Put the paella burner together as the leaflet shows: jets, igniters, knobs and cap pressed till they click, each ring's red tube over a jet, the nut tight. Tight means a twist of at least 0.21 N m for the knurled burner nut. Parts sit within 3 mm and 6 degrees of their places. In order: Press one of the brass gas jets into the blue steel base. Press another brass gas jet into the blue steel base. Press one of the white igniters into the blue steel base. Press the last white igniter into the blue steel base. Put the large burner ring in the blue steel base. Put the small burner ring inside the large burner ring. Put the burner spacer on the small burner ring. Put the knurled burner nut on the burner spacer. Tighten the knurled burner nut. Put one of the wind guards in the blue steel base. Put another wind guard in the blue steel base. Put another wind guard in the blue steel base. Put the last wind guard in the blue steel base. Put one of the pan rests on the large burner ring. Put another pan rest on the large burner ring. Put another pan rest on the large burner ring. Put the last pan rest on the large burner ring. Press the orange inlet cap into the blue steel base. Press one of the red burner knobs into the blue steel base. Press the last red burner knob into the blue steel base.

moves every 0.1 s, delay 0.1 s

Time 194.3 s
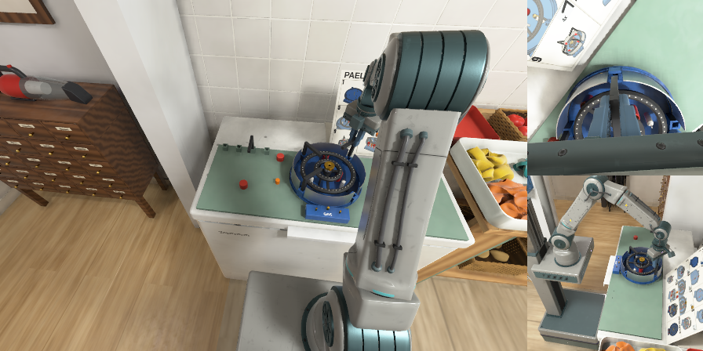C551 R576632391500600500560500420010e548535316

R499500500
hold
R499500500
hold
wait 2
R500501499
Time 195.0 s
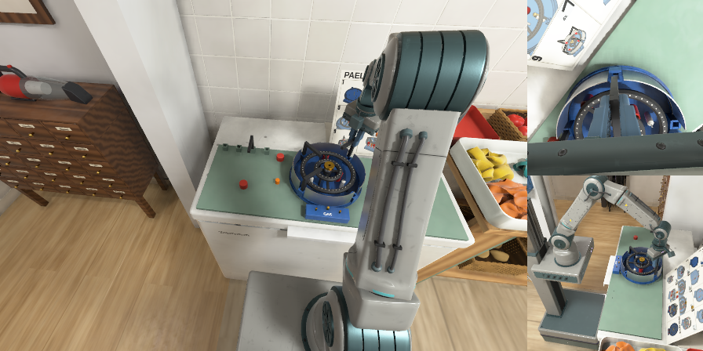C551 R576632391500600500560500420010e548535316

R501503499
R501505500
R501505500
R500505500
R500505500
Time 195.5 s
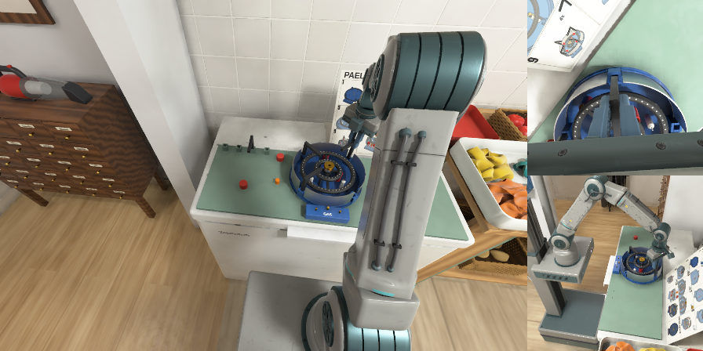C551 R576635390500600500560500420010e548536317

R500505500
R500505500
R500505500
R500505500
R500505500
